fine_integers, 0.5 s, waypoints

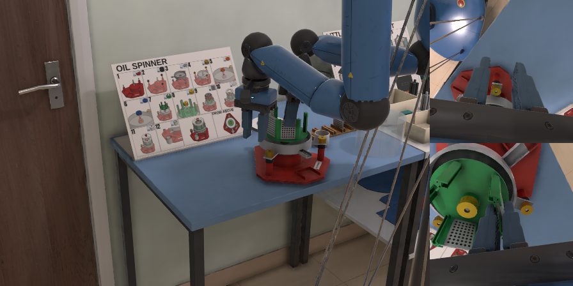R 351 -9 157, 10 9 -99, -65 76 0, 11. L 337 172 183, 0 0 -100, 99 17 0, 32. Base. Camera -423 1219 749, 59 -69 -42, -76 -65 -1
35124,-921,15745,-10360,28277,711,1079,33696,17202,18273,-20220,-24035,-51,3160,0,0,0

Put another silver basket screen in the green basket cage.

35555,-4967,19503,-8683,28790,607,1079,33686,17201,18275,-20219,-24035,-51,3160,10,8,1
